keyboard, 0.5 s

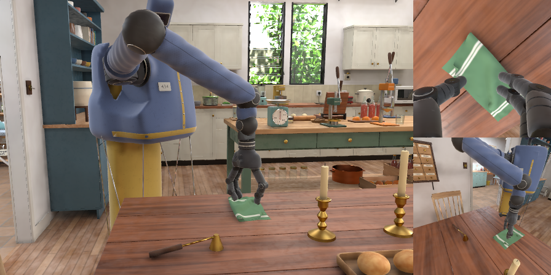R 145 407 1204, 2 100 -1, -76 2 65, 62, tips 0 -43 176, 15 42 178, -15 42 178. Camera 464, 0 16 99, 100 0 0

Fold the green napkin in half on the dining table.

> a3 f26 s12 q3 x13 thumb 0 6 -1 index 0 -4 -1 middle 0 -5 -1
